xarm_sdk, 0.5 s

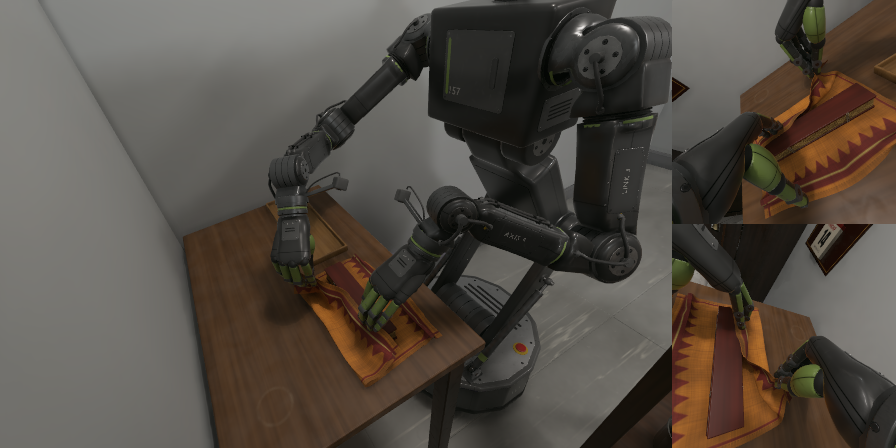R 554 48 78, -3 3 -100, 54 84 1, 0, tips 15 42 126, 21 52 126, 4 48 126, -13 47 121, -27 49 110. L 441 166 50, 1 -11 -99, -100 -1 -1, 96, tips 16 13 123, 21 -106 124, 4 -106 125, -12 -107 121, -28 -104 102. Base. Camera 652 503 549, -29 -75 -60, -88 45 -14
right.set_servo_cartesian([553.7, 47.6, 78.0, 179.2, -2.2, 147.1])
right.set_gripper_position(0)
right.move_thumb(14.8, 41.8, 125.6)
right.move_index(21.4, 52.0, 126.1)
right.move_middle(3.7, 48.3, 126.1)
right.move_ring(-12.6, 46.9, 121.3)
right.move_little(-27.1, 48.9, 109.6)
left.set_servo_cartesian([440.8, 166.4, 49.8, -179.6, -6.2, -89.3])
left.set_gripper_position(850)
left.move_thumb(15.6, 12.6, 122.9)
left.move_index(20.7, -106.3, 124.0)
left.move_middle(3.9, -106.2, 125.4)
left.move_ring(-12.2, -106.8, 121.5)
left.move_little(-27.9, -104.2, 102.3)
base.move(0.0, 0.0, 0.0)

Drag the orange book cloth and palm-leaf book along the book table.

right.set_servo_cartesian([530.9, 37.4, 81.1, 178.0, -4.7, 127.4])
right.move_thumb(16.3, 60.8, 118.9)
right.move_index(19.9, 39.0, 120.9)
right.move_middle(4.7, 43.2, 123.5)
right.move_ring(-12.6, 46.8, 121.3)
right.move_little(-27.0, 48.9, 109.6)
left.set_servo_cartesian([440.5, 166.4, 48.6, -180.0, -6.2, -89.2])
left.move_thumb(15.5, 12.8, 123.2)
left.move_index(20.6, -106.3, 124.0)
left.move_middle(3.9, -103.9, 126.2)
left.move_ring(-12.2, -107.0, 121.4)
left.move_little(-28.6, -104.8, 101.8)
